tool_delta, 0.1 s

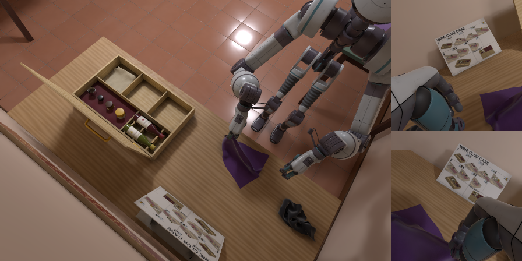R 304 1222 511, 4 100 -7, -53 -4 -85, 0, tips 20 49 153, 30 57 153, 6 63 154. L 544 1203 332, -24 97 2, 66 15 74, 11, tips 21 -42 153, 30 -74 155, 6 -74 154. Base. Camera 2197, 7 91 40, 100 -8 0

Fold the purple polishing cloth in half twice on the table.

R487497507500498499500t503511496i500495498m500497499 L509501506502502502503t500502500i500498500m500498500 B500500500
